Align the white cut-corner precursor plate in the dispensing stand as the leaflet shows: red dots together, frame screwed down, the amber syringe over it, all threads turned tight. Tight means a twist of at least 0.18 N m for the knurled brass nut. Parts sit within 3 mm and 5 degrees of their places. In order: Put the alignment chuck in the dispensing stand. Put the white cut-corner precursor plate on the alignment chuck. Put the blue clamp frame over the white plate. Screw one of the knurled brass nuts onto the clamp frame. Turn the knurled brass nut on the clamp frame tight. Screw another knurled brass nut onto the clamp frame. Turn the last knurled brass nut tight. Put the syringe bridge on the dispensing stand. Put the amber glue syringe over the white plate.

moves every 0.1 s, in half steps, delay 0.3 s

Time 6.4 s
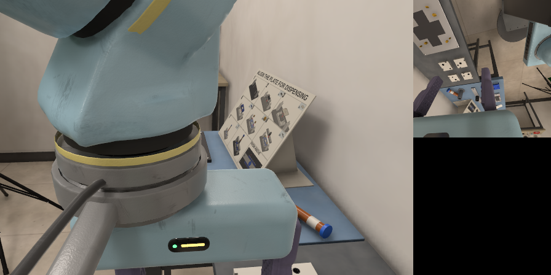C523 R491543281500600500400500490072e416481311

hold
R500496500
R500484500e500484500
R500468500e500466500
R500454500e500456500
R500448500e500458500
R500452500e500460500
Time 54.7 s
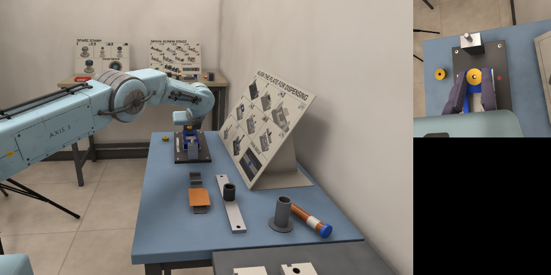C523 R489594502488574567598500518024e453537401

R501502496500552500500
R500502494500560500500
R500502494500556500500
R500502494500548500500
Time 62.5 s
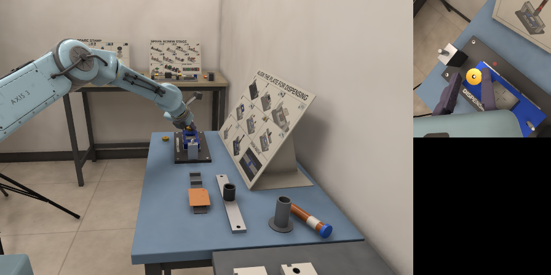C523 R490594499537573557584500446035e424524411

R501496511502434501500
R498498509502436501500
R495500506500442500465
R495500503500464500500
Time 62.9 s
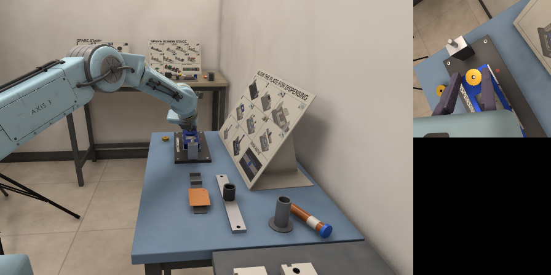C523 R490594501512574567599499484035e441524404

hold
R497498500502498501500
R500498500
hold
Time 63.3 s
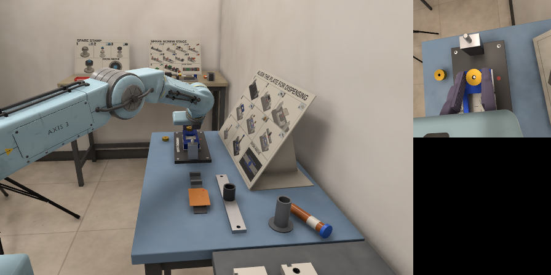C523 R489594502489574567598499517025e452537401

hold
hold
R501498498499522502500
R503498497499544502500
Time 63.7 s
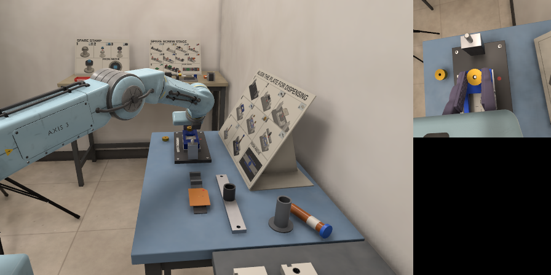C523 R489594502488573567598499518024e452537401

R501498496500550500500
R501500493500550500500
R501500493500552500500
R500500494500552500500
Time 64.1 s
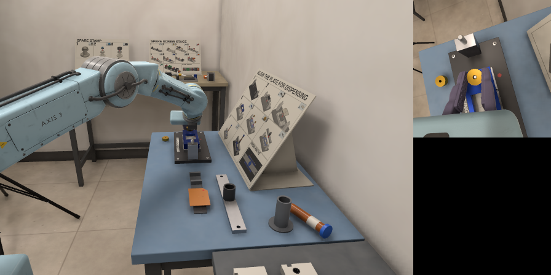C523 R489594501502573568600500496024e449530402

R498500493500550500500
R500500494500548500500
R497498497498530499500
hold
